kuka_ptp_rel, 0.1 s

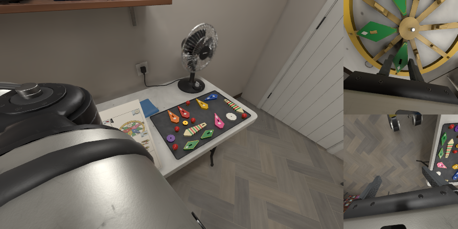R joints 104 32 -68 101 -71 115 -104, 384 -121 1139, 0 0 -100, 0 100 0, 110. L joints 83 140 -130 72 113 -51 126, -139 655 777, 0 0 -100, 41 -91 0, 41. Torso joints 394. Base. Head 49 46. Camera 93 60 1269, 46 52 -72, 75 -66 0

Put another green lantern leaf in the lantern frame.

L: PTP_REL {A1 0.32, A2 -0.12, A3 -0.30, A4 -0.21, A5 -0.06, A6 0.13, A7 -0.02}
L: GRIP(30.7)
